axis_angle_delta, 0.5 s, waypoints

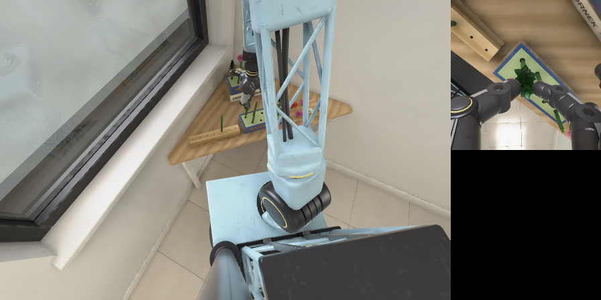R 574 -14 971, 3 -3 -100, 77 -64 4, 14, tips 0 -18 175, 30 95 176, 0 19 177, -30 94 176. Camera 1 194 1667, 42 -7 -90, -16 -99 0

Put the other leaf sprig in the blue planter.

position: 0.0 0.1 -1.3; gripper: 0.0; thumb: 0.0 0.4 -0.1; index: 0.0 0.0 0.0; middle: 0.0 -0.7 -0.2; ring: 0.0 0.0 0.0
